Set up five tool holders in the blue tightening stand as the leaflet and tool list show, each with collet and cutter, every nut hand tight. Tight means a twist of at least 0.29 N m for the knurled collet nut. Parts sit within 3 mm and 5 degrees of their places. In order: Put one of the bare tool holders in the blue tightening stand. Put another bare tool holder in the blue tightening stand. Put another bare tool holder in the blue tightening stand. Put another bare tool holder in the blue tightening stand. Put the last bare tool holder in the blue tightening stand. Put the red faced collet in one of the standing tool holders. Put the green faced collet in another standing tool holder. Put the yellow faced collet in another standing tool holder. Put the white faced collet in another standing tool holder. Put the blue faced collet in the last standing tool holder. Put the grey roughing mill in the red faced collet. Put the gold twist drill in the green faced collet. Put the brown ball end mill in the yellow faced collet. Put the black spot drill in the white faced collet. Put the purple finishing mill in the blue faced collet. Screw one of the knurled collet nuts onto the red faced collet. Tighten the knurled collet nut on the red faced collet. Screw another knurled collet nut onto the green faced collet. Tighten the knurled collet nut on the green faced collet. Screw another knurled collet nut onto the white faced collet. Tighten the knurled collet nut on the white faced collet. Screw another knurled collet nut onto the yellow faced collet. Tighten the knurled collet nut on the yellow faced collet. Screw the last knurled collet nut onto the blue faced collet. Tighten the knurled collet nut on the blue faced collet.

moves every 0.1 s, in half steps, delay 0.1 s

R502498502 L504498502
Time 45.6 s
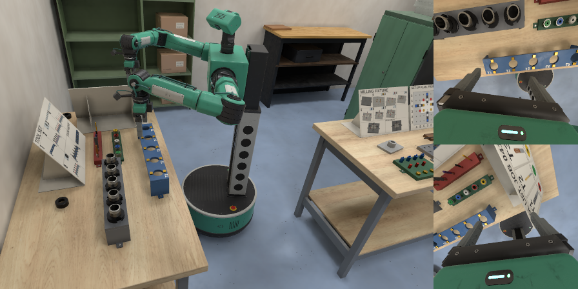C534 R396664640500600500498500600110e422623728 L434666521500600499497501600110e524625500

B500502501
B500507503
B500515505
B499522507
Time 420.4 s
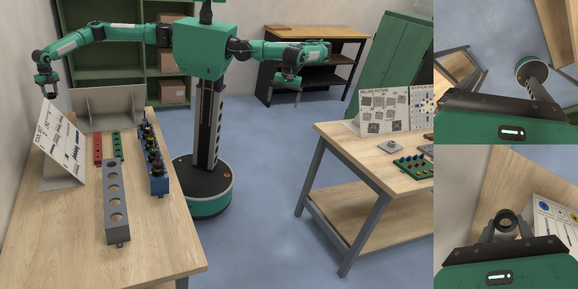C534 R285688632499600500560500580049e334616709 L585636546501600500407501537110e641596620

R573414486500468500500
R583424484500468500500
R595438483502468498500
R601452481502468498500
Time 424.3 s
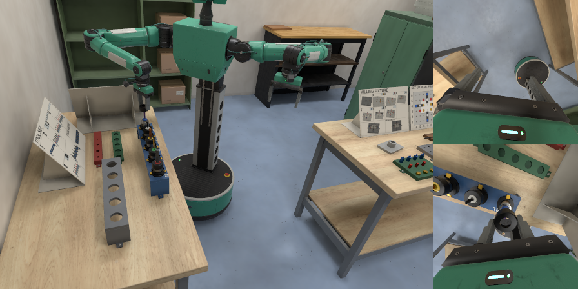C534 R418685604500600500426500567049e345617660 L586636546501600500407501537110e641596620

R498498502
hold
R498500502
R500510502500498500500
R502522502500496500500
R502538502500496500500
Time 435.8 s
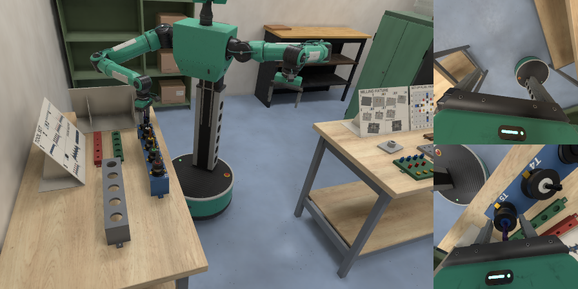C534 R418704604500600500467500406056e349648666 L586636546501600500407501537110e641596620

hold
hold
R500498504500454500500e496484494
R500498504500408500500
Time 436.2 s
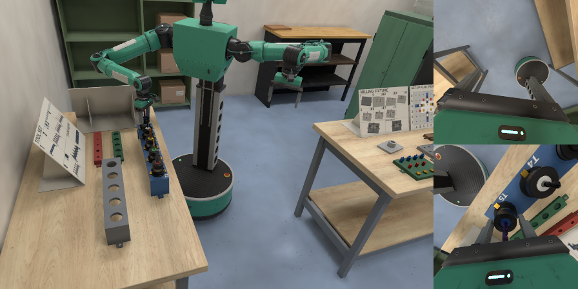C534 R418704604500600500469500405057e349648666 L586636546501600500407501537110e641596620

R500498504500390500500
R500500502500390500500
R498498502498390500500
R498498504498390498500e496476494
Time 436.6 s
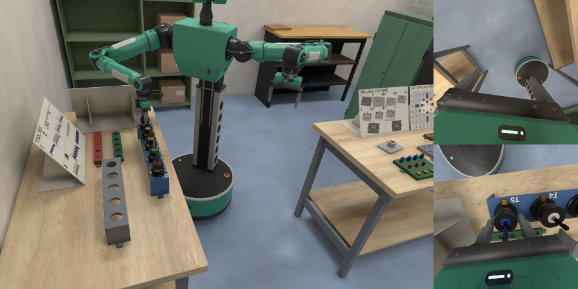C534 R418704604500600500547501412057e348644664 L586636546501600500407501537110e641596620

R500498504500390498500
R500498502500390500500
R500500502498390500500
R500500502498390500500e496474492
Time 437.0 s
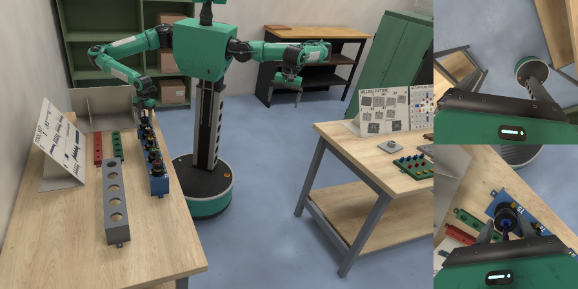C534 R418704604500600500597500474057e347639663 L586636546501600500407501537110e641596620

R498498504500390500500
R500498502500390500500
R500500502500390500500
R498498502500392498500
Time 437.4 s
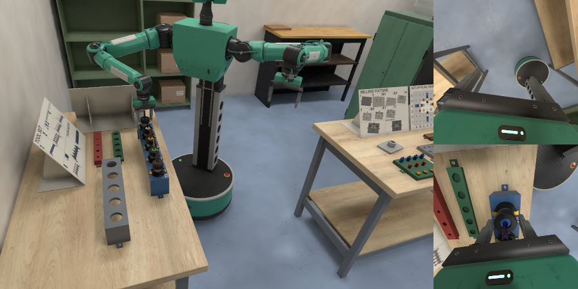C534 R418705604500600500585500553057e347635661 L586636546501600500407501537110e641596620

R498498502500390498500
R498498504498390500500e500478492
R500498504498390500500
R500498502500392500500
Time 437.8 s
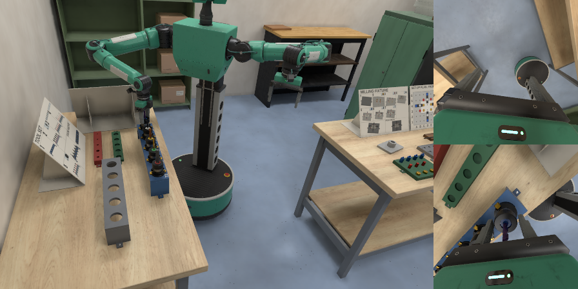C534 R418704604500600500520500598057e347631660 L586636546501600500407501537110e641596620

R500500502500390500500
R500498502500390498500
R498498504500390498500e500480494
R498498504500390500500
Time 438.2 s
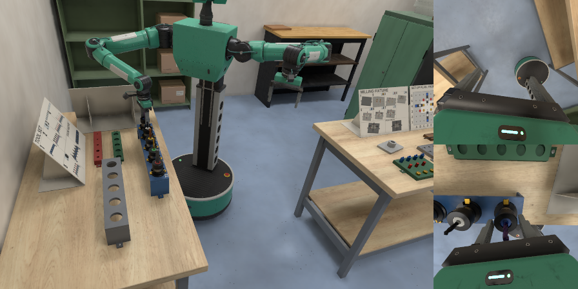C534 R418704604500600500442500581057e347628659 L586636546501600500407501537110e641596620

R500498504498390500500
R500498502498390500500
R498500502500390500500
R498500502500390500500e505478488
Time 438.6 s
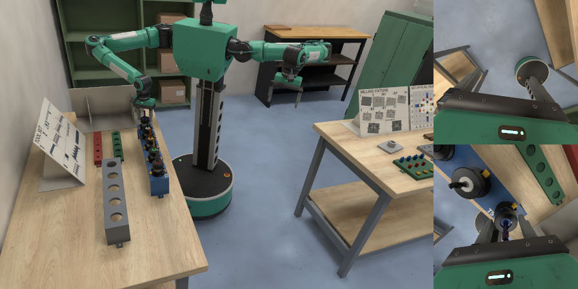C534 R418704604500600500401500513057e347624658 L586636546501600500407501537110e641596620

R500498502500390500500
R500498504500396500500
R500498504500436500500
R498498502500476500500
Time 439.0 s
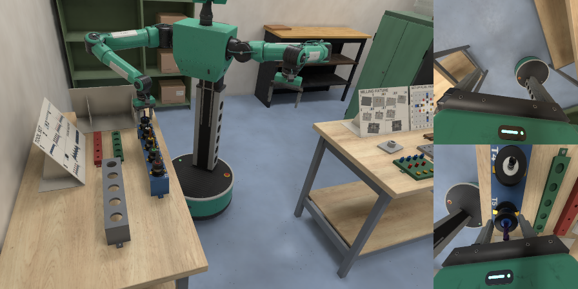C534 R418704604500600500419500441057e347620656 L586636546501600500407501537110e641596620

hold
R500500502
hold
hold
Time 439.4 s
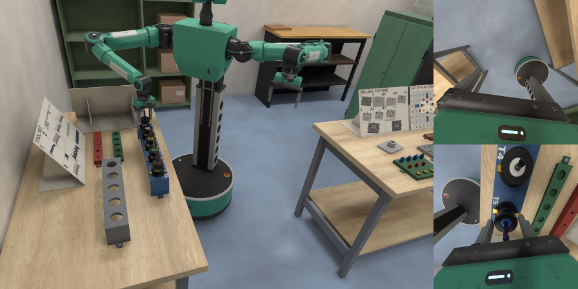C534 R418704604500600501422500437057e347620656 L586636546501600500407501537110e641596620

R498498504500502500460
R498498504500500500460
R500498502498500500460
R500498504500500498490
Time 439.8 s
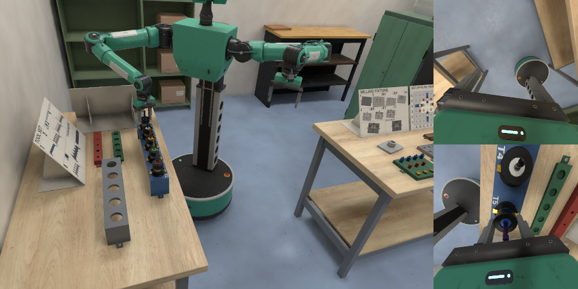C534 R418704604499600500422500438049e347620656 L586636546501600500407501537110e641596620

R500498504500524498490
R500498504500568500490
R500498502500600500500
R500498502500608500500e500512502
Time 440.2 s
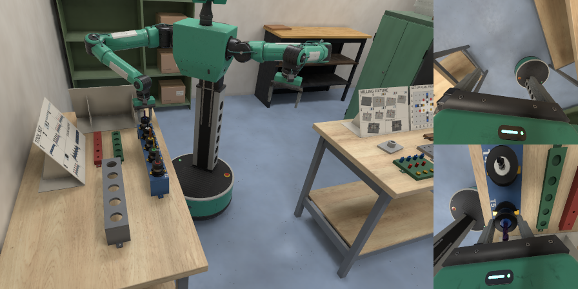C534 R418704604500600500406500466049e347621657 L586636546501600500407501537110e641596620

R500498502500610500500
R500498502500610500500
R500498502500610500500
R498498502502610500500
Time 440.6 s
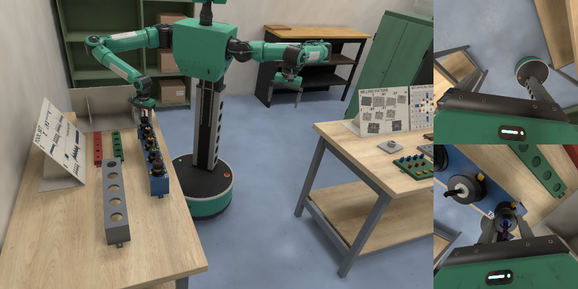C534 R418704604500600500411500545049e347625658 L586636546501600500407501537110e641596620

R498498502502610500500e502510500
R498498502500610502500
R498498502500612502500
R498498502502610500500
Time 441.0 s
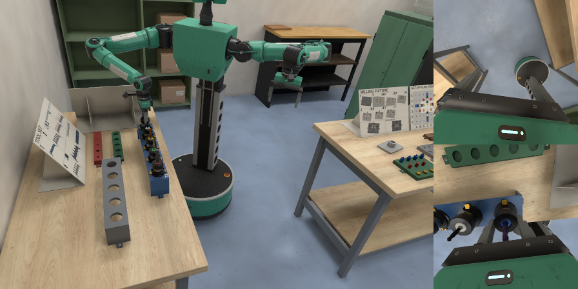C534 R418705604500600500472500596049e346628659 L586636546501600500407501537110e641596620

R498498504502610500500
R498498504502610500500e502514502
R498498504502610500500
R498498504502610500500
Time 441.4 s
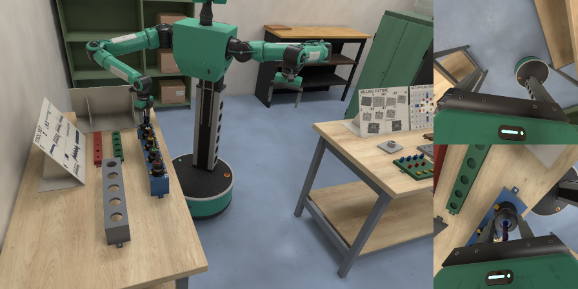C534 R418705604500600500552500586049e346632661 L586636546501600500407501537110e641596620

R498498504502610500500
R500498504502610500500e502516502
R500498502500610498500
R500498502500610498500
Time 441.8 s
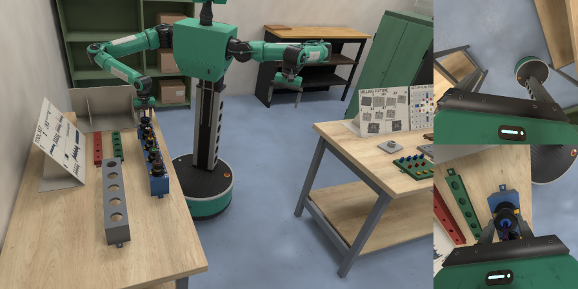C534 R418705604499600500598501521049e347636662 L586636546501600500407501537110e641596620

R498498502500610498500
R498498504500610498500e502514506
R498498504500610498500
R500498504500610500500
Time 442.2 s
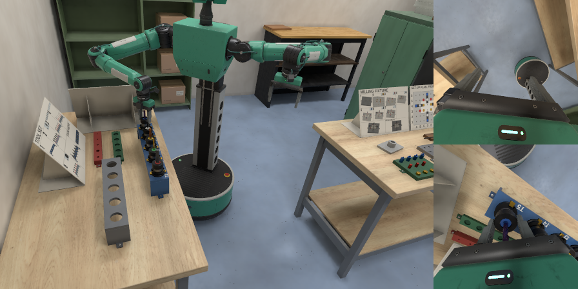C534 R418705604500600500582500443049e347640663 L586636546501600500407501537110e641596620

R500498502500610500500
R500498502500610498500
R498498502500610498500e504518506
R498498502500610500500
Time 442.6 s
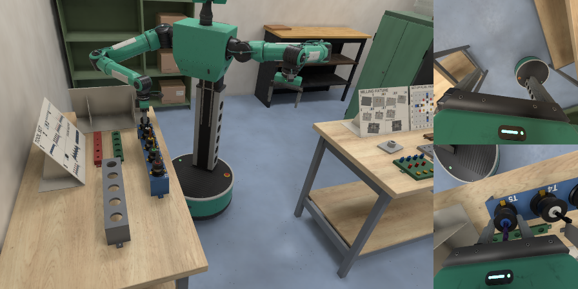C534 R418705604500600500514500401049e348645665 L586636546501600500407501537110e641596620

R498498502500586500510
R498498502500542500508
hold
hold
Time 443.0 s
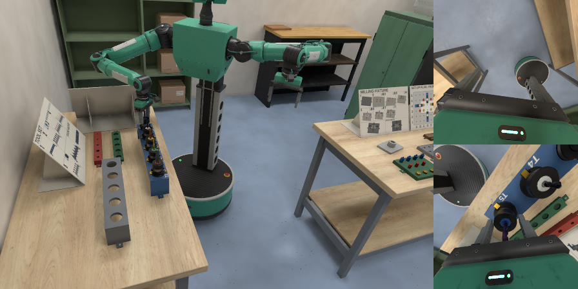C534 R418705604500600500465500406057e349648666 L586636546501600500407501537110e641596620

R500498504500500500500
R500498504
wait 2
R500500502500454500500
R500500502500408500500
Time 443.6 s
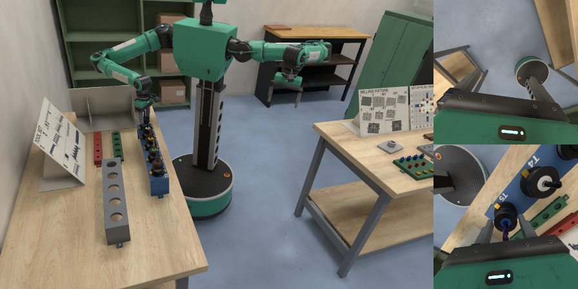C534 R418705604500600500469500405057e349648666 L586636546501600500407501537110e641596620

R500498502500390500500e495474490
R498498502498390500500
R498498502498392500500
R500498504500390500500
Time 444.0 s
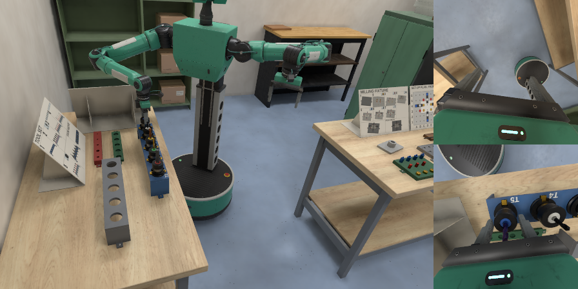C534 R418705604500600500547500412057e348644665 L586636546501600500407501537110e641596620

R500498504500390500500e497474490
R500498502500390498500
R498498502500390498500
R500500504498390500500
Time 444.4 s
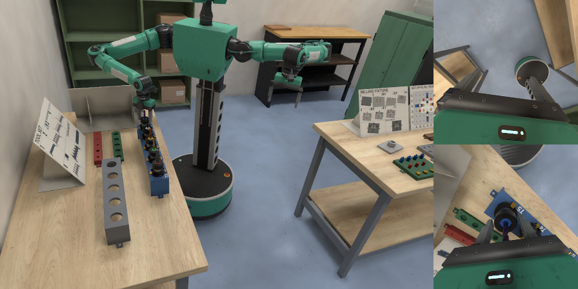C534 R418705604500600501597500474057e347639663 L586636546501600500407501537110e641596620

R500498502498390500500
R500498502500390500500e499478490
R498498502500390500500
R498500504500390500500
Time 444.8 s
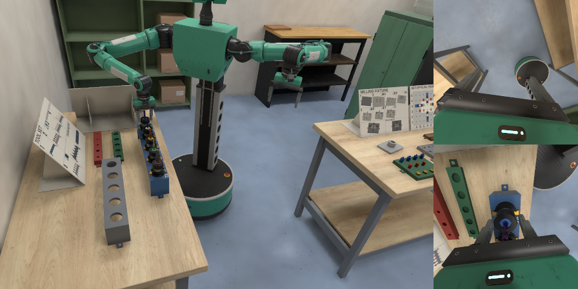C534 R418705604500600500585500553057e347635661 L586636546501600500407501537110e641596620

R500498504500390498500
R500498502500390498500e500480492
R498498502498392500500
R500498502498390500500
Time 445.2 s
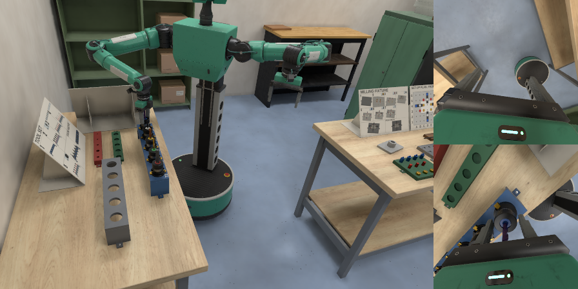C534 R418705604500600500519500598057e347631660 L586636546501600500407501537110e641596620

R500500504500390500500
R500498502500390500500e500482492
R498500502500390500500
R498498502500390500500
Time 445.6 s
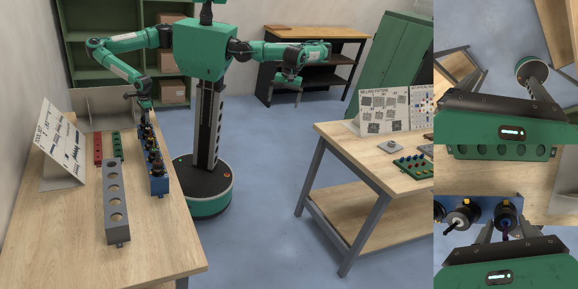C534 R418705604500600500442500581057e347628659 L586636546501600500407501537110e641596620

R498498504500390498500e504480490
R500498504500390498500
R500498504500390500500
R500498502498390500500
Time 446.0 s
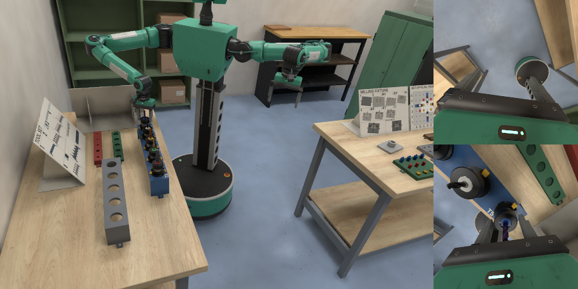C534 R418705604500600500401500513057e347624658 L586636546501600500407501537110e641596620

R498500502498390500500
R498500502500398500500e504484490
R500498502500434500500
R500498502
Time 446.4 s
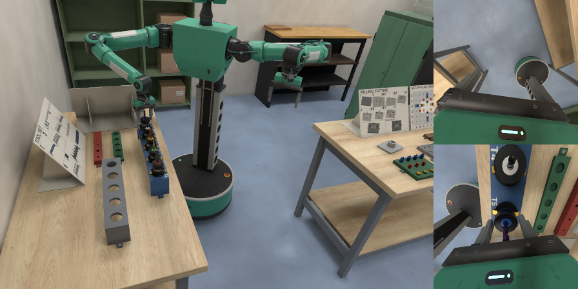C534 R418705604500600500419500441057e347621657 L586636546501600500407501537110e641596620

hold
hold
R498498504500500500460
R500498504500500500460
R500498502500500500460
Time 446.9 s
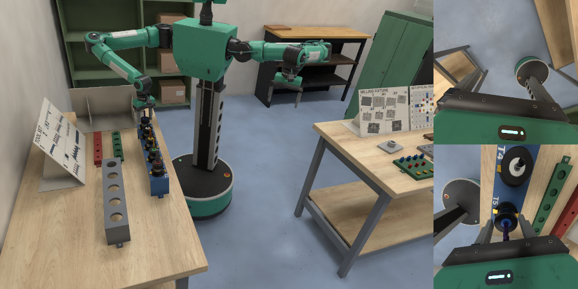C534 R418705604500600500422500438050e347620656 L586636546501600500407501537110e641596620

R500498502500500500490
R500498502500524500490
R500500502500568500490
R500500502500600500500
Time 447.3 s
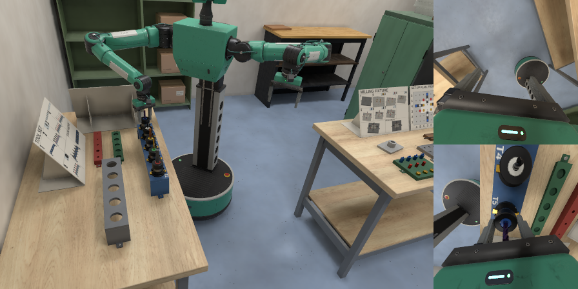C534 R418705604500600500418500443049e347620656 L586636546501600500407501537110e641596620

R500500502500608500500e500512502
R500498502500610500500
R500498502500610500500
R500498502500610500500
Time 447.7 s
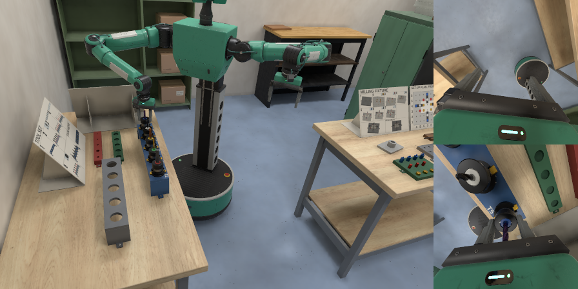C534 R418705604500600500401500517049e347623658 L586636546501600500407501537110e641596620

R498498502500610500500
R498498502500610500500e502514502
R498498502500610500500
R498498502500610500500
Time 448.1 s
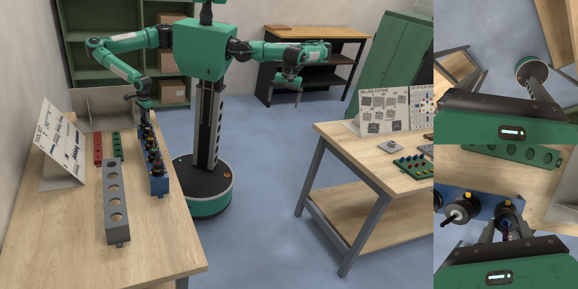C534 R418705604500600500445500583049e347627659 L586636546501600500407501537110e641596620

R498498502502610500500
R498498504502610500500e502514502
R498498504502610500500
R498498504502610500500
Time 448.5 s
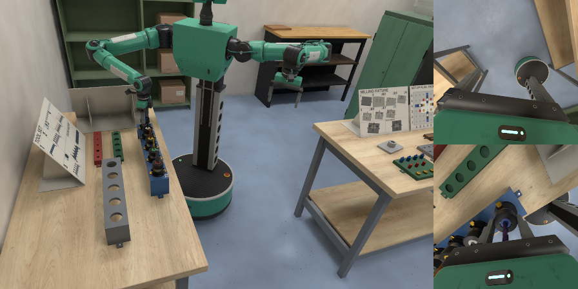C534 R418705604500600500523500597049e346631660 L586636546501600500407501537110e641596620

R498498504502612500500
R498498504502610500500e502516502
R498498504502610500500
R498498504502610500500
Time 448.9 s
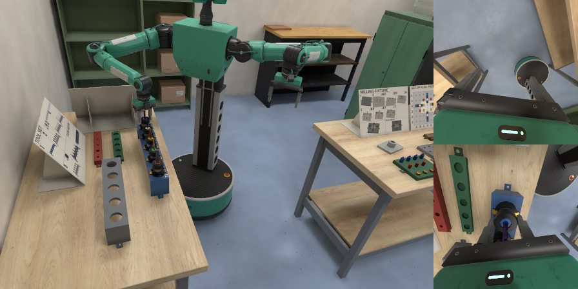C534 R418705604500600500587500550049e347635662 L586636546501600500407501537110e641596620

R498498504502610500500
R500498504500610500500e504516502
R500498504500612500500
R500498504500610500500
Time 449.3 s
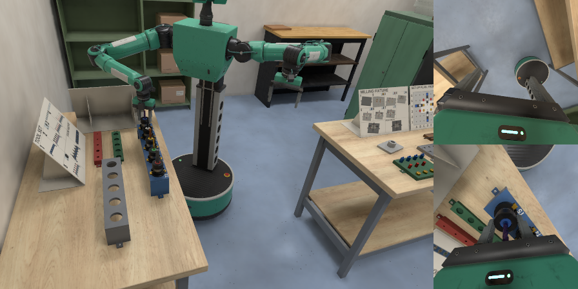C534 R418705604500600500595500470049e347639663 L586636546501600500407501537110e641596620

R500498504500610500500
R500498504500608500500e504518504
R500498504500610500500
R500498502500612498500
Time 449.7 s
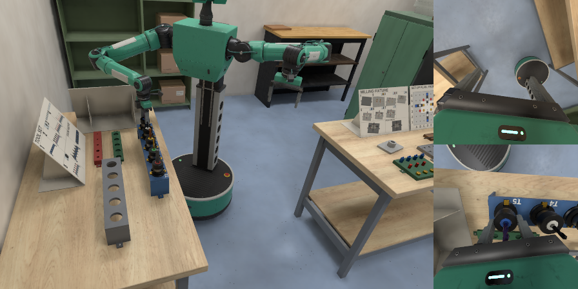C534 R418705604500600500544500410049e348644665 L586636546501600500407501537110e641596620

R500498502500610498500e506520504
R500498502500586500510
R500498502500542500508
hold
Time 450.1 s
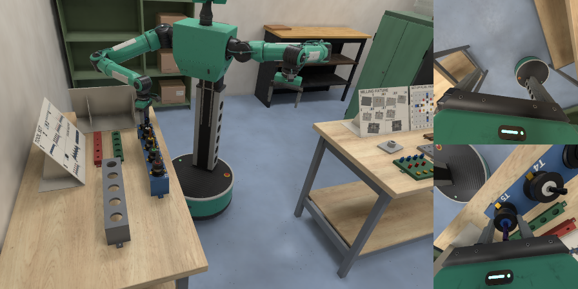C534 R418705604500600500470500405057e349648666 L586636546501600500407501537110e641596620

hold
R498500504500500500500
hold
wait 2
R500498502500454500500
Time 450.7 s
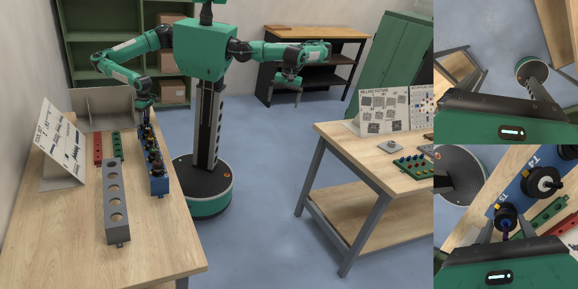C534 R418705604500600500466500406057e349648666 L586636546501600500407501537110e641596620

R500498502500408500500
R498498502500392500500
R498498502500390500500e494474492
R500498502498390500500
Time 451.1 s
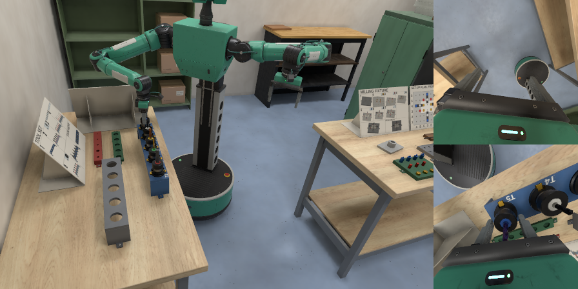C534 R418705604500600501518501402057e348645665 L586636546501600500407501537110e641596620

R500498502498390500500
R500500504500390498500
R498498504500390500500e496476492
R498498504500390500500
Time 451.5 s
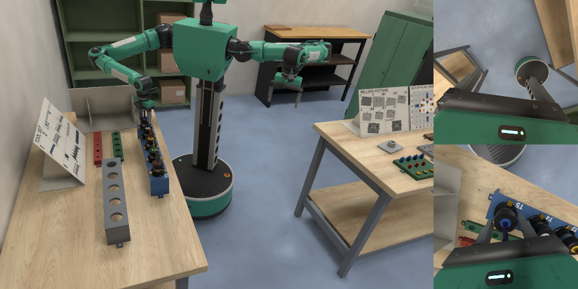C534 R418705604500600500584500446057e347641664 L586636546501600500407501537110e641596620

R500498502500390500500
R500500502500392498500
R500500502498390498500e498480494
R498498502498390500500
